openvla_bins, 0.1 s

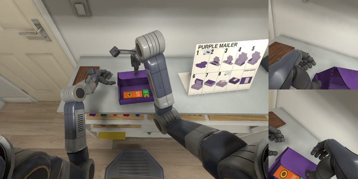R 3 -103 554, -6 55 83, -13 -83 54, 44, tips 15 17 125, 21 76 125, 4 76 125, -12 77 121, -28 78 109. L -125 -61 628, 71 8 70, 43 74 -52, 44, tips 15 -17 124, 21 -76 125, 4 -76 125, -12 -77 122, -28 -79 109. Base. Head 0 55. Camera 1414, 0 -57 -82

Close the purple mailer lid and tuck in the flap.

128 128 129 127 128 128 117 128 128 128 128 128 128 128 128 128 128 128 128 128 128 128 128 128 128 128 128 128 116 128 128 128 128 128 128 128 128 128 128 128 128 128 128 128 128 128 128 128 128
